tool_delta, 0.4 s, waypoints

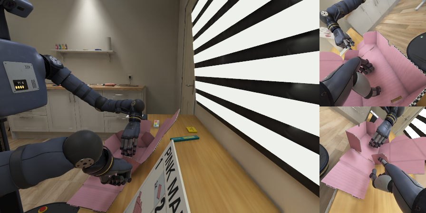R -132 344 376, 1 100 0, 29 0 96, 0, tips 33 78 95, 31 146 94, 5 40 64, -10 37 59, -21 37 56. L -143 359 643, 1 100 -1, 20 1 98, 53, tips 15 -13 124, 20 -82 125, 4 -79 125, -13 -81 122, -28 -83 110. Base. Camera 376, 0 22 98, 100 -2 0

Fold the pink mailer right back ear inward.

R485530501500500490500t500500500i489495505m500499501r500500500l500500500 L502503515499501500498t500498500i500502500m500500500r500500500l501500500 B500500500
